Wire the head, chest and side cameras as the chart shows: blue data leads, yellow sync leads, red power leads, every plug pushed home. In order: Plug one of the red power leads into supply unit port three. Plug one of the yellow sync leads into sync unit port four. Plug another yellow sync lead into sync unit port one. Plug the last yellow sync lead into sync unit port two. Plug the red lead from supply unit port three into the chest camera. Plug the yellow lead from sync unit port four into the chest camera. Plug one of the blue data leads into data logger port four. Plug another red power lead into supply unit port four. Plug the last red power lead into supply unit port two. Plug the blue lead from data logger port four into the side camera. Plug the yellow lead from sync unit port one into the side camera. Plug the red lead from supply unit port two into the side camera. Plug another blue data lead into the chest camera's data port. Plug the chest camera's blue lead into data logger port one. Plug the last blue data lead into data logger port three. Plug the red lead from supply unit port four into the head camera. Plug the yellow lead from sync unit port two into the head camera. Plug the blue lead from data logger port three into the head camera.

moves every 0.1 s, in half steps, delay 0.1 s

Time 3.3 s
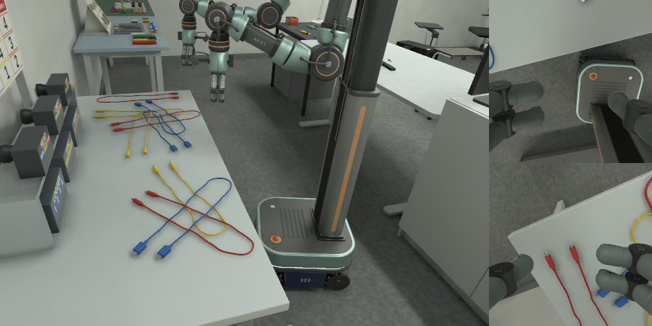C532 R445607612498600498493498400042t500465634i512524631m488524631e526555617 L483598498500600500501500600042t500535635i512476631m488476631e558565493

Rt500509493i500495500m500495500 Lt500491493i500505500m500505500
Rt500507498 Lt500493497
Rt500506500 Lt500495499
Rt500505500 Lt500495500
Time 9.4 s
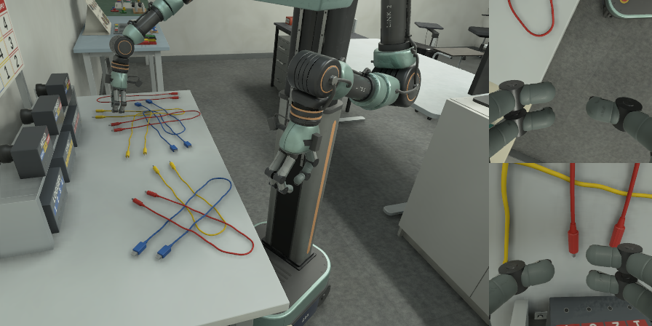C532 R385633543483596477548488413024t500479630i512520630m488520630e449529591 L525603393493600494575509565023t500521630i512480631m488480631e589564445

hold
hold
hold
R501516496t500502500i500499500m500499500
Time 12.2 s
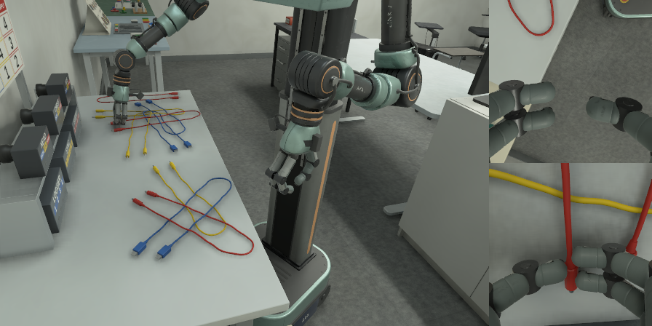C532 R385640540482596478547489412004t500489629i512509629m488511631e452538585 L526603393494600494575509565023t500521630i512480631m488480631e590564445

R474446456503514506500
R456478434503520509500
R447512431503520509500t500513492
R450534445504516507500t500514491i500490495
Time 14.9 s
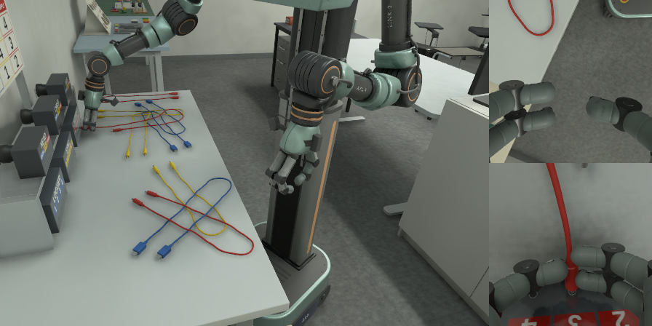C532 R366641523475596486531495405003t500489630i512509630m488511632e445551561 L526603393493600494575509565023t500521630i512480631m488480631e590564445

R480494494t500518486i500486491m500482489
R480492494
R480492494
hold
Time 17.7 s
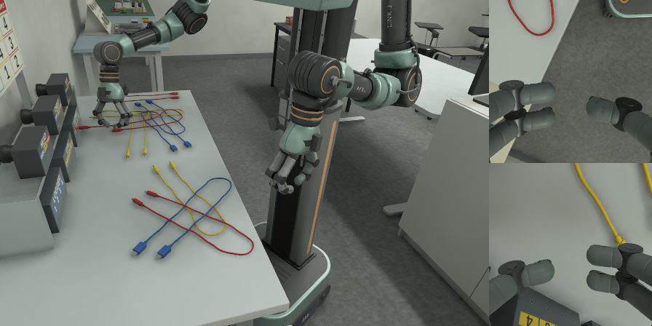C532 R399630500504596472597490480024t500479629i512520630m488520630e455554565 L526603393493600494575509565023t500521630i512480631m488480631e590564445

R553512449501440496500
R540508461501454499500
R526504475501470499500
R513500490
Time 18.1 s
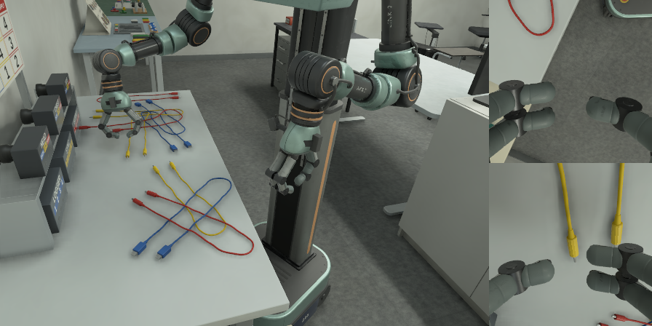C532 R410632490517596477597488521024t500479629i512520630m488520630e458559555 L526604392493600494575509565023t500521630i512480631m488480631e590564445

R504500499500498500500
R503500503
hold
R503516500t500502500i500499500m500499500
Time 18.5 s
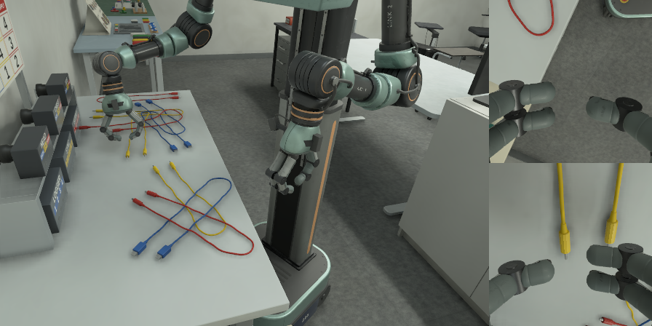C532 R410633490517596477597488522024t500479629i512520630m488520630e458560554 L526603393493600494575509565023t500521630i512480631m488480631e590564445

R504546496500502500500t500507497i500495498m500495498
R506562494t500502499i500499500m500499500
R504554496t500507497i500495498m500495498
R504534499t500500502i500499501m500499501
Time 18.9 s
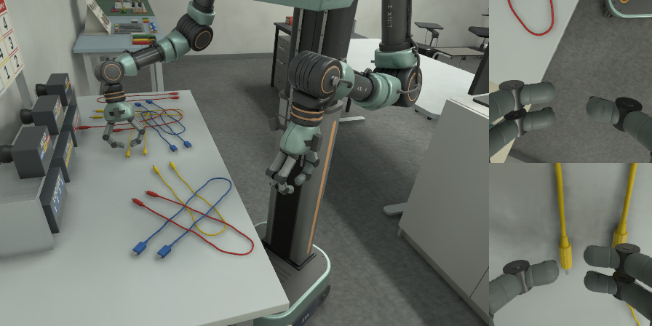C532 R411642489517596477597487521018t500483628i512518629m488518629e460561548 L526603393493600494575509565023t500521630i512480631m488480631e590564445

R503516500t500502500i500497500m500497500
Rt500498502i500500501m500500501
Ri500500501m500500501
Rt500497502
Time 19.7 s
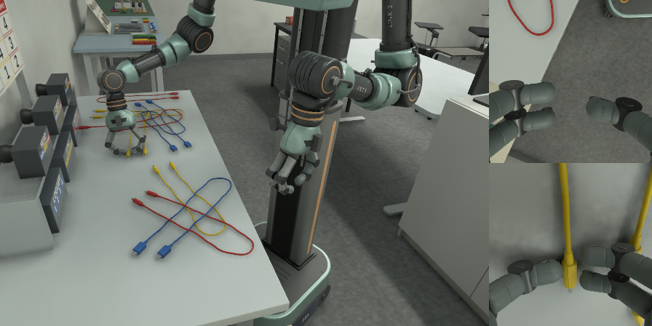C532 R411645489517596477597488521008t500487629i512513630m488512631e460562547 L526603393493600494575509565023t500521630i512480631m488480631e590564445

Rt500503500i500495500m500495500
Rt500501500m500499500
Rt500500499i500499500m500498499
Rt500507495i500494497m500493495
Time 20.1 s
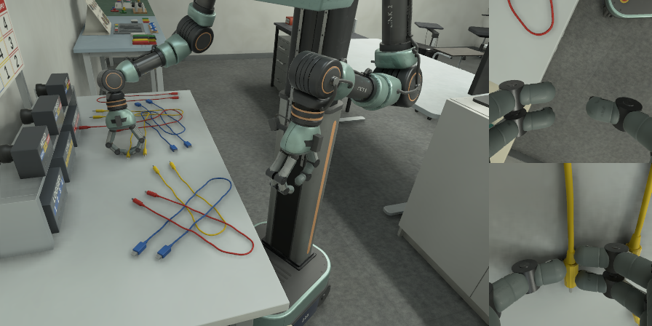C532 R411645489517596477597488521006t500488629i512511630m488511631e460562547 L526603393493600494575509565023t500521630i512480631m488480631e590564445

Rt500514490i500489494m500487492
R500498503t500517488i500486492m500484490
R500482503t500517488
R499458501t500517488i500488493m500484491
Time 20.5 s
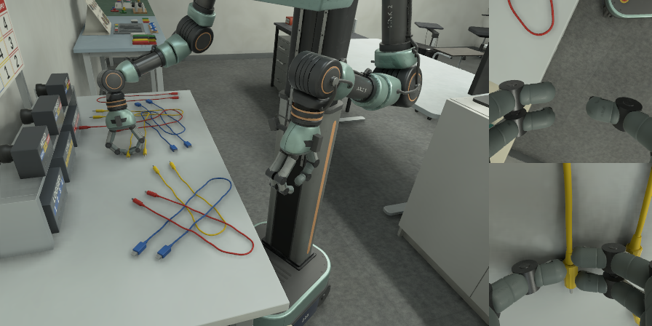C532 R411644489517596477597488521004t500488629i512508629m488511631e460562548 L526604393493600494575509565023t500521630i512480631m488480631e590564445

R500430500499502501500t500514491i500491495m500487493
R501416501499504501500t500513492i500491496
R494418500500520500500t500514491i500490495
R484436498500538500500t500516489i500489494m500485492
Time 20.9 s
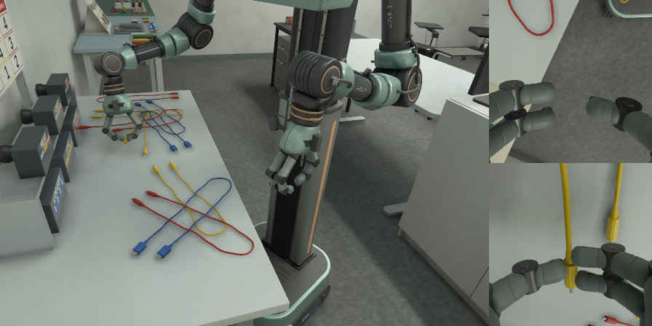C532 R410629489514596476598489515004t500488630i512508630m488511631e459559556 L526603393493600494575509565023t500521630i512480631m488480631e590564445

R476456495499552501500
R472470497499562501500t500514491i500491495m500487493
R472484497500566503500
R473494495500566503500
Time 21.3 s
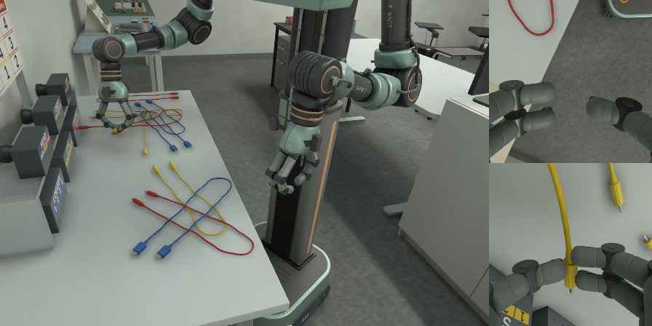C532 R403622487500596472594491468004t500488630i512508630m488511631e458557560 L526603393493600494575509565023t500521630i512480631m488480631e590564445

R473504495500568503500
R472512494500570503500
R468524492501574504500
R465536490501574504500t500515490i500490494m500486492
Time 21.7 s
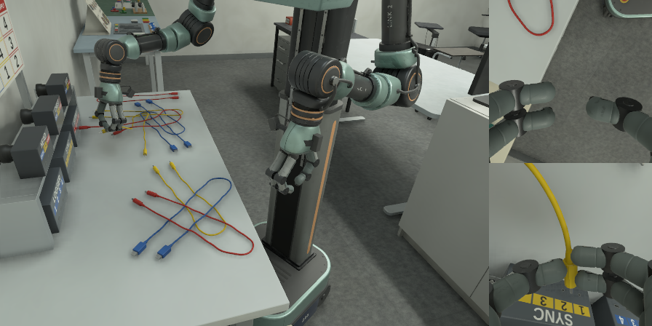C532 R397625486486596475571492430004t500489630i512508630m488511631e460560556 L526603393493600494575509565023t500521630i512480631m488480631e590564445

R462546489501568504500t500516488i500488493m500484491
R461554488503564503500t500518487i500487492m500483490
R459548487501544501500t500519485i500486491m500482489
R459536487501522501500
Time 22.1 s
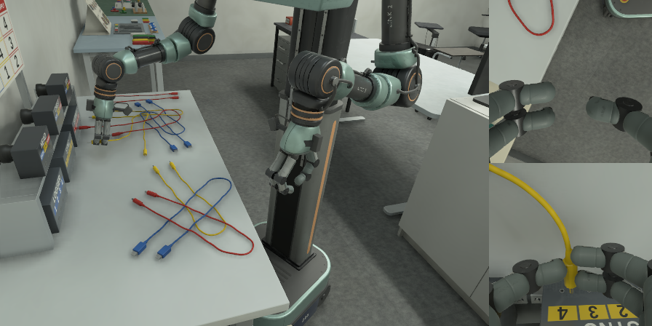C532 R387637483476596485533494406004t500489630i512508630m488511631e460563543 L526604393493600494575509565023t500521630i512480631m488480631e590564445

R463526491
R469520494
R480512497t500518487i500487492m500483490
Rt500517488i500488493m500484491
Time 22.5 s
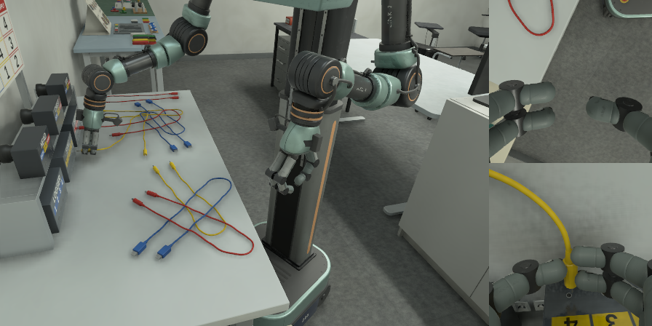C532 R381641482476596486532494406004t500489630i512508630m488511631e455561537 L526603393493600494575509565023t500521630i512480631m488480631e590564445

Rt500514490i500490494m500486492
hold
hold
hold
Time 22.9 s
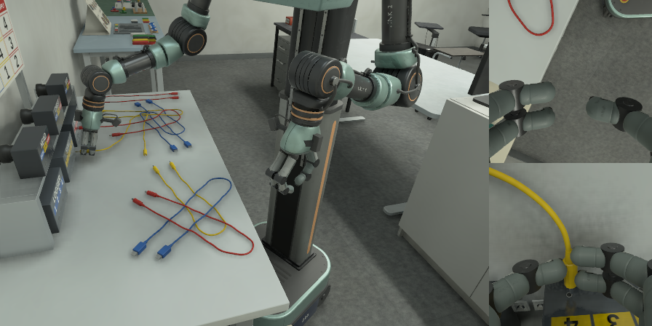C532 R381641482475596486532495406004t500488630i512508630m488510631e455561537 L526603393493600494575509565023t500521630i512480631m488480631e590564445

R500496503501504496500
R499494504502506490500
R493494501503504492500
R490496498
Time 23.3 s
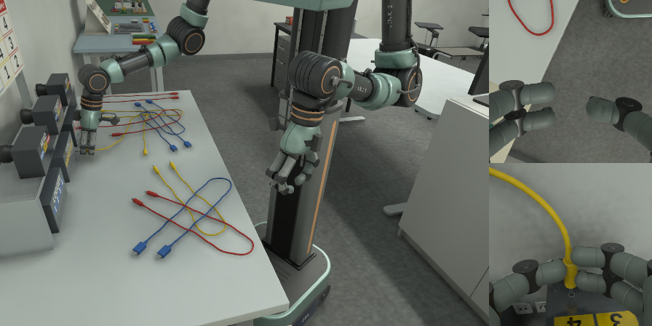C532 R380640482480597488530494405004t500488630i512508630m488510631e453561535 L526603393493600494575509565023t500521630i512480631m488480631e590564445

R489498497
R487498498
R484498498t500515490i500489494
R483498497t500517488i500488493m500484491
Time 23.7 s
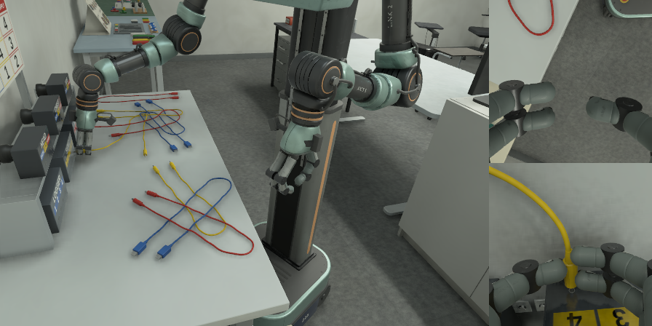C532 R378641482480597488530495405004t500489630i512508630m488511632e451560533 L526603393493600494575509565023t500521630i512480631m488480631e590564445

R483496497t500518486i500487491m500483489
R482494495t500519486i500486491m500482489
R477494494
R475492494
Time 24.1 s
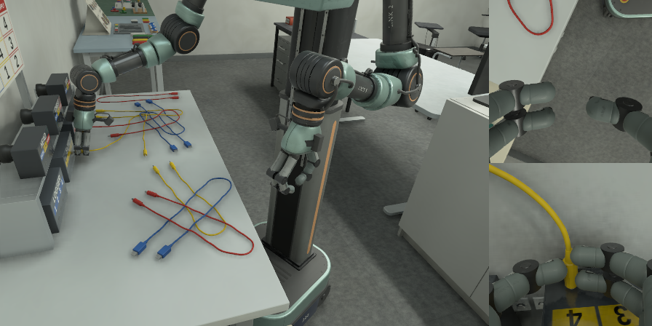C532 R377641481481597489530495405004t500489630i512508630m488511632e449559531 L526603393493600494575509565023t500521630i512480631m488480631e590564445

R479494495
hold
hold
hold
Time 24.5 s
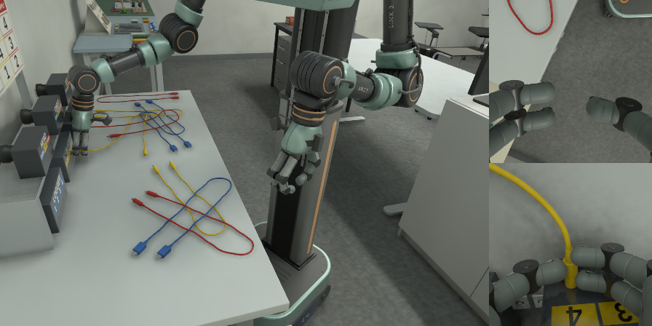C532 R376641481481598489530495405003t500489630i512508630m488511632e448558531 L526603393493600494575509565023t500521630i512480631m488480631e590564445

R487492498
R494492500t500513490i500492494m500488492
Rt500501496i500503498m500500497
R494494500t500491500i500511500m500508499
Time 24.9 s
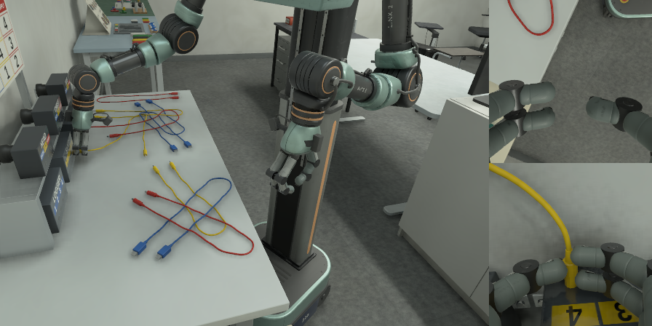C532 R376641481481597489530495405004t500489630i512509630m488511631e449559532 L526604393493600494575509565023t500521630i512480631m488480631e590564445

Rt500489501i500512501m500510499
Rt500489501i500512502
R500496500t500495500i500507501m500504500
Rt500502499i500499500m500498500
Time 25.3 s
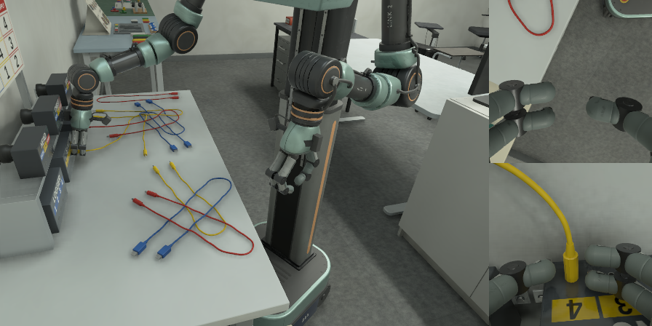C532 R375640481480597488530495405026t500478630i512521631m488520630e449559532 L526604393493600494575509565023t500521630i512480631m488480631e590564445

R504500501500500503500
R506500500503502506500i500496500
R507502499504502507500
R507502499504502507500
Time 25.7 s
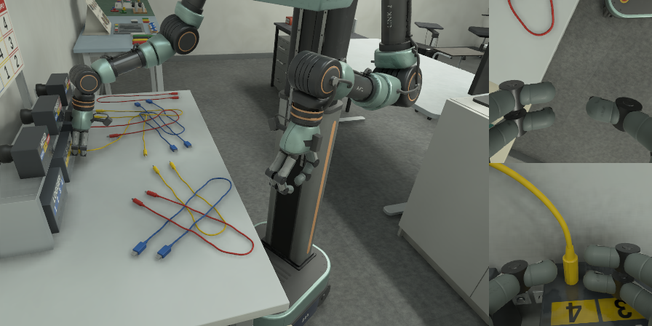C532 R376640481477597490529497404019t500481629i512518630m488517630e451560531 L526603393493600494575509565023t500521630i512480631m488480631e590564445

R506500500504502504500
hold
R501498499501500501500
hold
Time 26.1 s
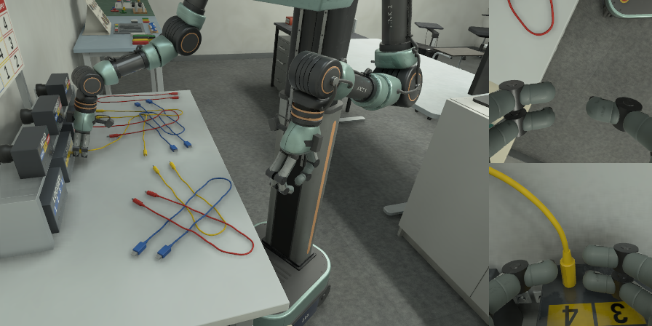C532 R376641480475596492528500404019t500481629i512517630m488517630e452560531 L526603393493600494575509565023t500521630i512480631m488480631e590564445

hold
Rt500499500i500499500
Rt500503500i500495500m500495500
hold
Rt500504500i500495500
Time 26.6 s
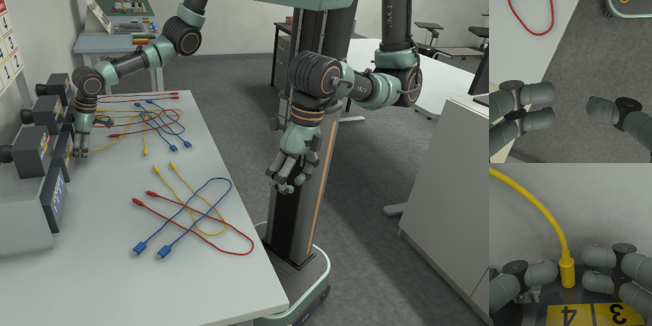C532 R376641480475596492528500404014t500483629i512514631m488514630e452560531 L526603393493600494575509565023t500521630i512480631m488480631e590564445

Rt500504500i500495500m500495500
Rt500504500i500495500m500495500
Rt500498500i500495500m500495500
Ri500495500m500495500
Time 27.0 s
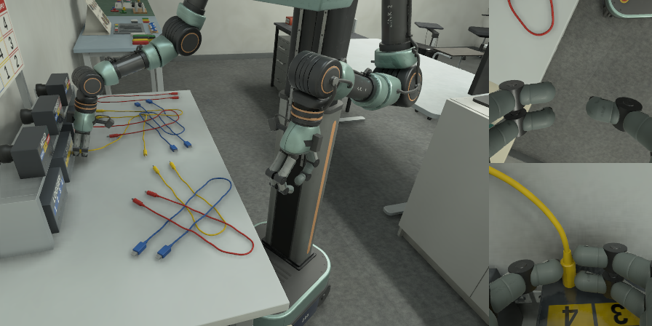C532 R376641480475596492528500404006t500485630i512509631m488509631e452560531 L526603393493600494575509565023t500521630i512480631m488480631e590564445

Rt500500499i500500499m500499500
Rt500509496i500495497m500495497
Rt500516491i500491493m500490493
Rt500519488i500487491m500486490
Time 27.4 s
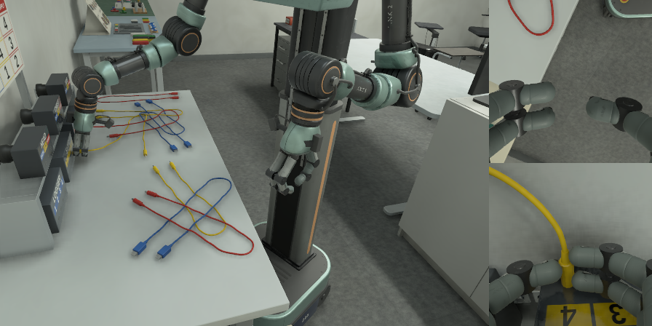C532 R376641480475596492528500404004t500486629i512507629m488509631e452560531 L526603393493600494575509565023t500521630i512480631m488480631e590564445

Rt500519488i500487492m500485490
Rm500484490
Rt500519487i500486492
Ri500486491
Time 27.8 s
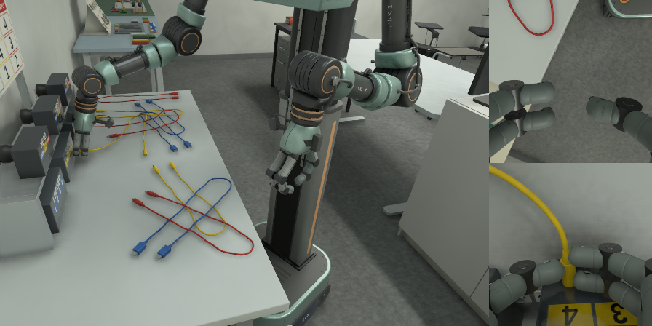C532 R376641480474596492528500404004t500487630i512506630m488509631e452560531 L526603393493600494575509565023t500521630i512480631m488480631e590564445

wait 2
R500500500
R496500499
R492500497
R487500496
R485502496
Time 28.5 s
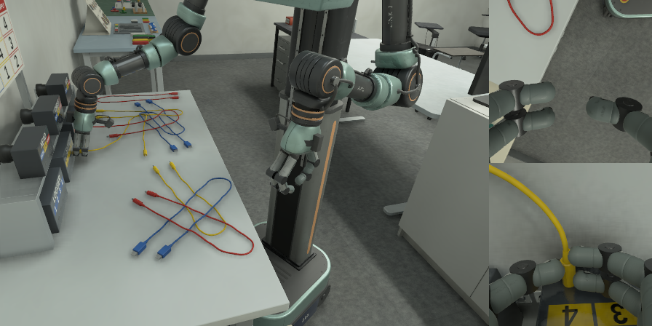C532 R376641480475597493528500404004t500487630i512506630m488509631e451560530 L526603393493600494575509565023t500521630i512480631m488480631e590564445

R480502494
hold
hold
hold
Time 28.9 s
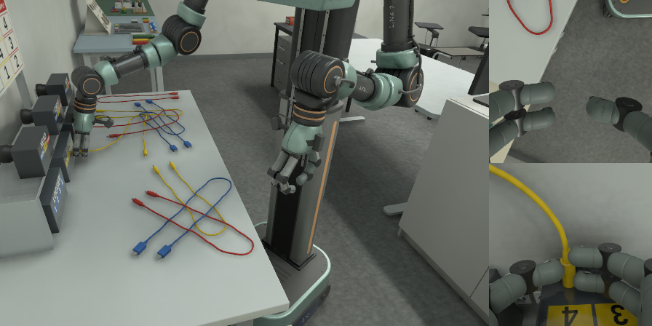C532 R376641480475597493528500404004t500487630i512506630m488509631e451559529 L527603393493600494575509565023t500521630i512480631m488480631e590564445

R492500500t500517488i500488492m500485491
R500500503t500508495i500498497m500495496
R503500503t500496500i500509500m500507499
Rt500492500i500513501m500511500
Rt500491500i500514501m500512500
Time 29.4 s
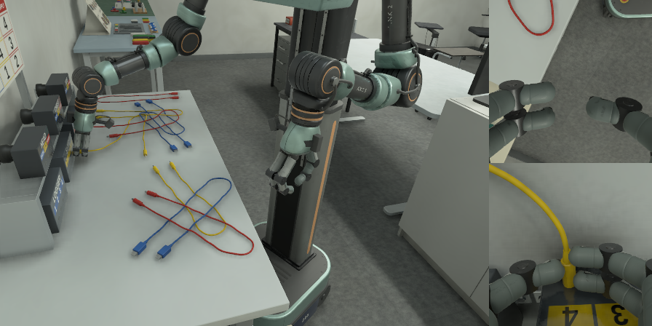C532 R376641481475596492528500404007t500486629i512510629m488511630e452560531 L525604392494600494575509565023t500521630i512480631m488480631e589564445

Ri500509501m500507501
Rt500498500i500503500
hold
R500498503
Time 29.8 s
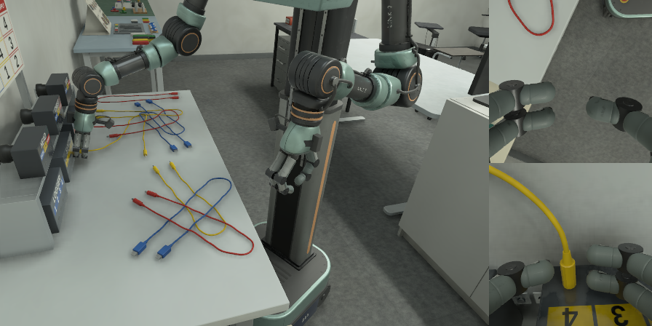C532 R376641481475596492528500404025t500478629i512520631m488520631e452560531 L526603393493600494575509565023t500521630i512480631m488480631e590564445

R501498504
hold
hold
hold
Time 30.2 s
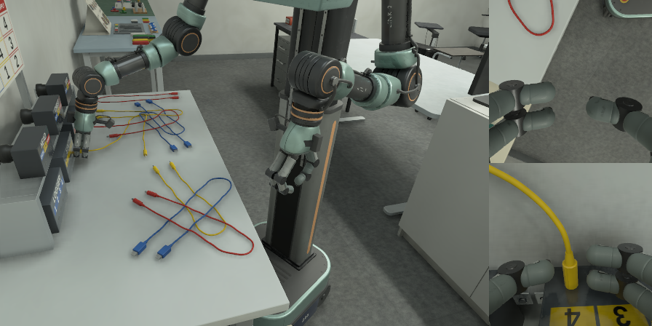C532 R377641481475596492528500404024t500479629i512520631m488520631e452560531 L526603393493600494575509565023t500521630i512480631m488480631e590564445

R511486503
R521474507
R525460517
R522454531499502499500
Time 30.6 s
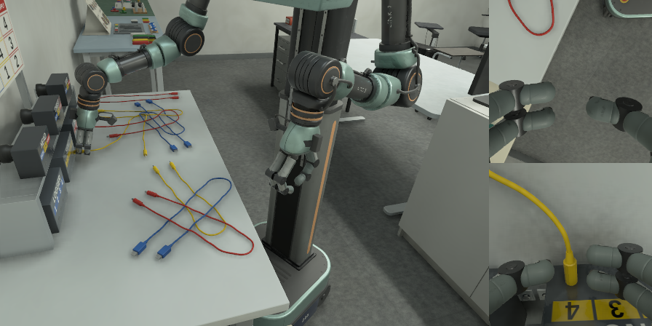C532 R380635483474596492528500404024t500479629i512520631m488520631e455561536 L526604393493600494575509565023t500521630i512480631m488480631e590564445

R506456569496504499500
R487466607496508499500
R470480624494508497500
R461492624493508498500
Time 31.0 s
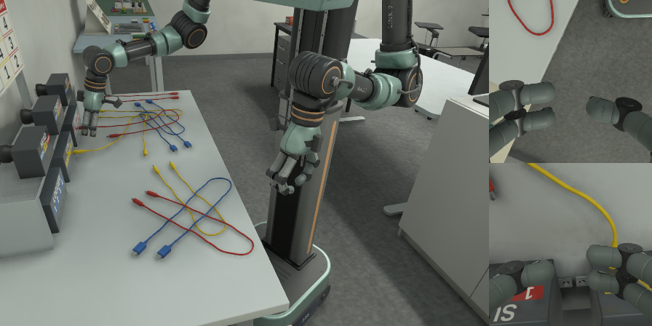C532 R378629501475596491524497403024t500479629i512520631m488520631e452556556 L526603393493600494575509565023t500521630i512480631m488480631e590564445

R463498622493510498500
R466500620493510498500
R468502623496510499500
R470506624496508499500
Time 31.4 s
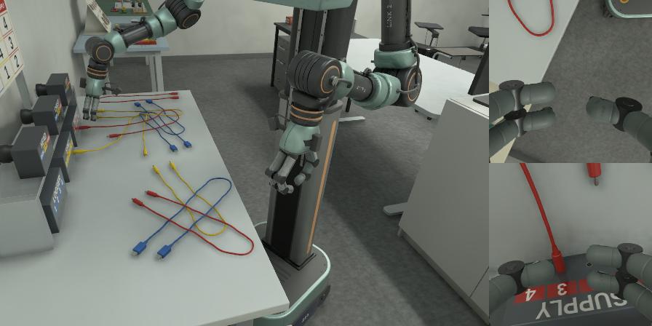C532 R370630527476596488517492402024t500479629i512520631m488520631e446544574 L526603393493600494575509565023t500521630i512480631m488480631e590564445

R470510621494508500500
R470512613494508500500
R476510587496508501500
R483506563497506500500
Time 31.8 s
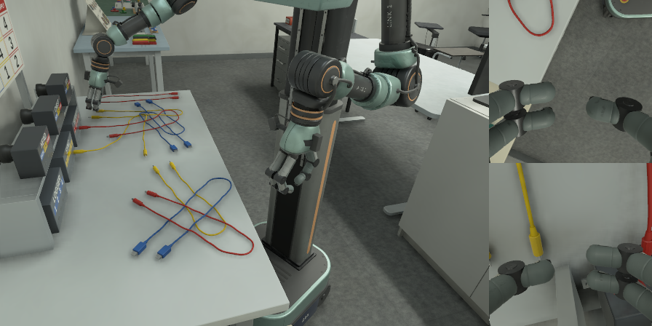C532 R364632549475596486511488401024t500479629i512520631m488520631e443536581 L526603393493600494575509565023t500521630i512480631m488480631e590564445

R494502534
hold
hold
hold
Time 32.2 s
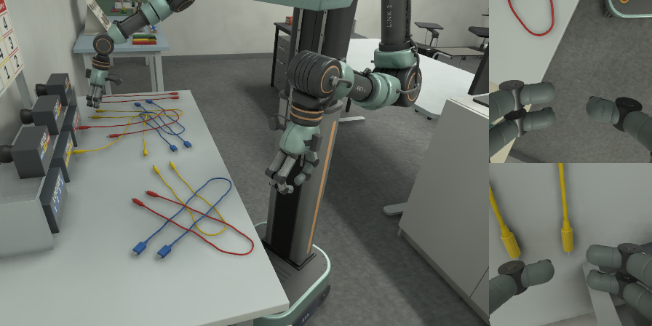C532 R363633554475596485510488401024t500479629i512520631m488520631e442535581 L526603393493600494575509565023t500521630i512480631m488480631e590564445

hold
hold
R503498497
hold
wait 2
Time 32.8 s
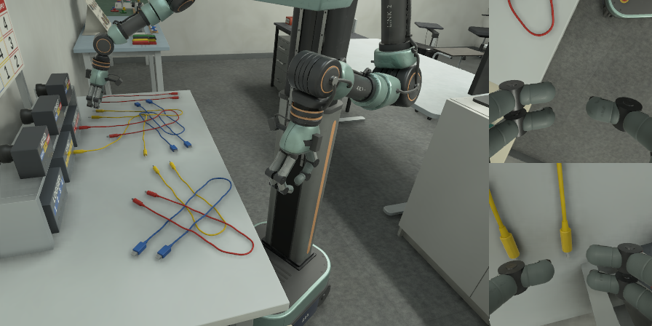C532 R363633553475596486510488401024t500479629i512520631m488520631e442536581 L526603393494600494575509565023t500521630i512480631m488480631e590564445

R503520497t500503500i500499500m500499500
R506540494500498500500t500507497i500496498m500495498
R507546493t500503499i500499499m500499499
R504536496t500506498i500495498m500495498
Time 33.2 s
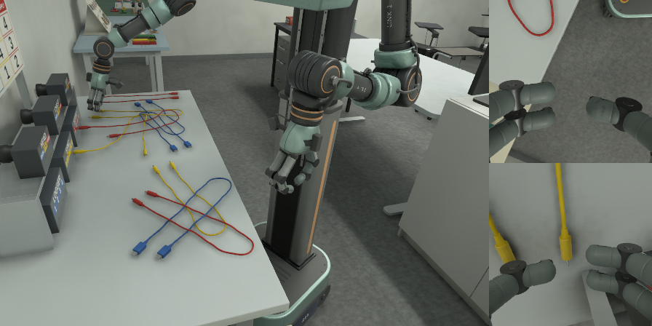C532 R363640553476596485511488401017t500483628i512518629m488518630e443541575 L526603393493600494575509565023t500521630i512480631m488480631e590564445

R504528499501500501500t500509496i500493497m500493497
R503520500t500510495i500491496m500491496
R504510501t500497501i500501501m500500501
R503502500t500491505i500504503m500504503
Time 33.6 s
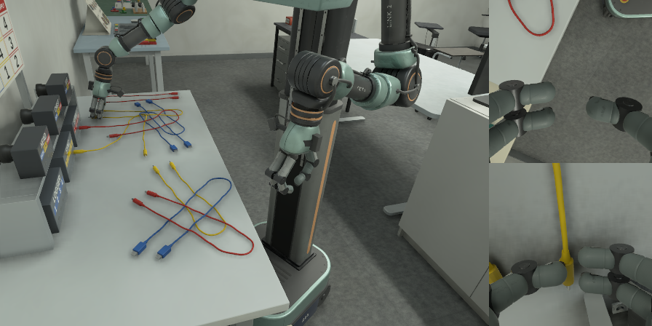C532 R363644552475596486511488401002t500492624i512511627m488511627e443544571 L526603393493600494575509565023t500521630i512480631m488480631e590564445

Rt500488508i500505504
Rt500490507
Rt500496503
Rt500501499
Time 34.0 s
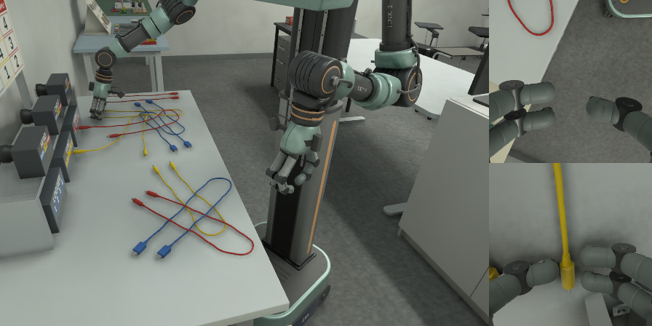C532 R363645552475596486511488401018t500481630i512516630m488516630e443544571 L526603393493600494575509565023t500521630i512480631m488480631e590564445

hold
Rt500502499
R500498500t500506500i500495500m500495500
R499500499
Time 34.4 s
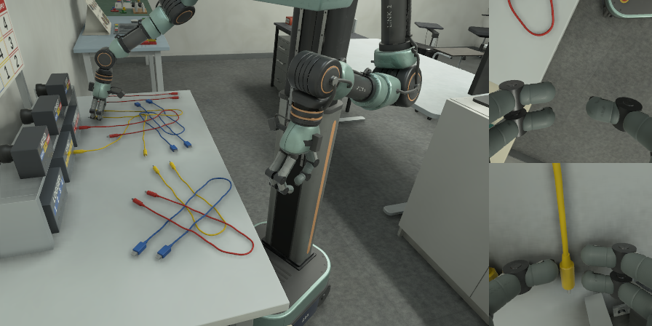C532 R363645552475596486511488401013t500484630i512514631m488514630e443544570 L526603393493600494575509565023t500521630i512480631m488480631e590564445

R499500499i500495500
Rt500504500i500495500m500495500
Rt500503500i500495500m500495500
Rt500499500i500495500m500501500
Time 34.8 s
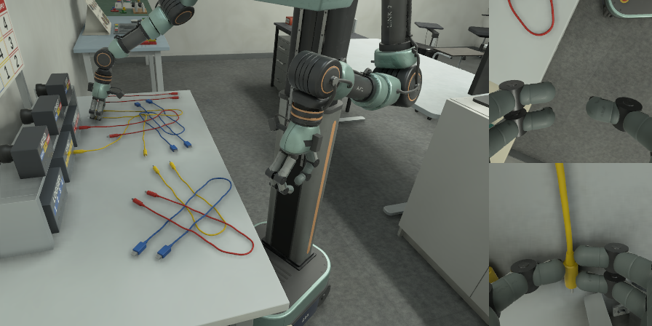C532 R363645552475596486511488401005t500488630i512510631m488511631e442544570 L526603393493600494575509565023t500521630i512480631m488480631e590564445

Rt500502498i500498499m500497498
Rt500511493i500492495m500491495
Rt500517488i500487492m500485492
Rt500518487i500486491m500484490
